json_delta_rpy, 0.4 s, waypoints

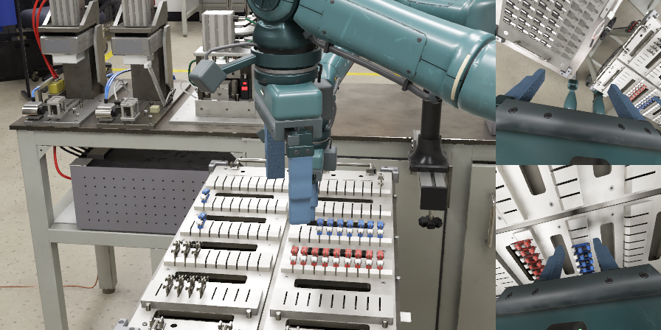R 383 -314 864, 0 0 -100, -32 -95 0, 50. L 530 174 1119, 0 0 -100, 0 -100 0, 110. Base. Camera 681 889 1432, -14 -92 -37, -99 16 -2

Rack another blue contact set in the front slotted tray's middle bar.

{"right": {"position": {"x": 154.6, "y": -52.0, "z": 0.9}, "rotation": {"roll": 0.0, "pitch": 0.1, "yaw": 0.0}}, "left": {"position": {"x": 0.6, "y": -0.1, "z": -0.4}}, "base": {"forward": 0.0, "left": -0.1, "turn_left": 0.0}}
